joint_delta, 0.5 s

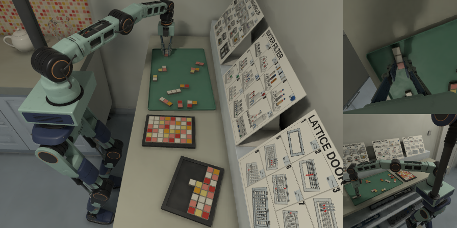R joints -57 81 5 22 -5 77 150, 401 604 30, 0 0 -100, 100 -1 0, 24. Torso joints 403. Base. Camera 515 -697 835, -4 69 -73, 100 7 1

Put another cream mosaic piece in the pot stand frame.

R501480500523501496501494 B500500500
